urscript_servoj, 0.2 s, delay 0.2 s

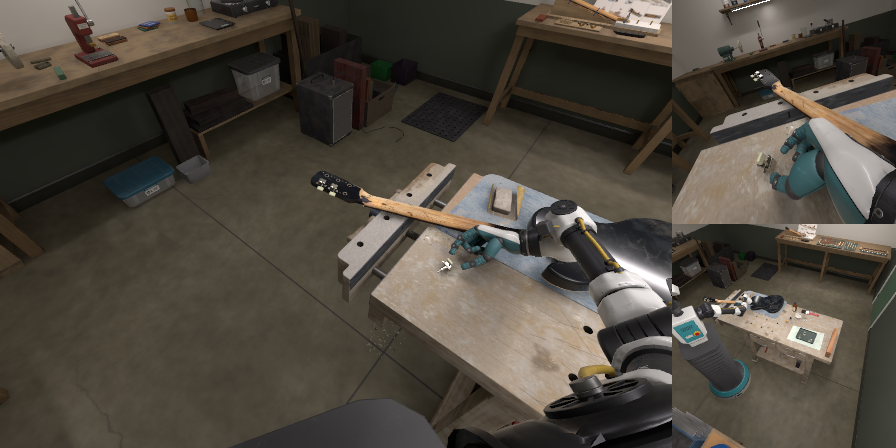R joints 9 55 59 115 -72 -27, 400 -462 33, -5 77 -64, 100 6 0, 19, tips 15 23 125, 15 70 126, 6 43 74, -10 40 66, -21 39 59. Torso joints 461. Base. Head -18 48. Camera 64 -31 662, 64 -20 -74, -31 -95 0
servoj([0.1575, 0.9529, 1.0311, 2.0047, -1.2524, -0.4678])
rq_move(205)
set_thumb([0.015, 0.023, 0.125])
set_index([0.015, 0.070, 0.126])
set_middle([0.006, 0.043, 0.074])
set_ring([-0.010, 0.040, 0.066])
set_little([-0.021, 0.039, 0.059])
set_torso([0.461])
set_base([0.000, 0.000, 0.0000])
set_head([-0.3117, 0.8363])

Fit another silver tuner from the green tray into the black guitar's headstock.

servoj([0.1538, 0.9123, 1.0452, 1.9700, -1.2509, -0.4803])
set_thumb([0.015, 0.024, 0.124])
set_index([0.015, 0.071, 0.126])
set_base([0.000, 0.000, -0.0001])
